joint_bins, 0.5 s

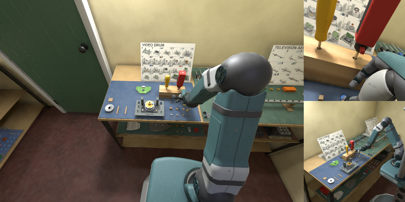R joints -8 29 129 -23 29, 566 97 53, 16 31 -94, 96 -26 8, 10, tips 15 29 125, 15 64 125, 6 43 74. Torso joints 571. Base. Head 10 53. Camera 13 186 729, 59 11 -80, 18 -98 0

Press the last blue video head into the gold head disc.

129 133 127 124 129 26 128 128 128 128 128 128 128 128 128 128 128 128 128 128 128
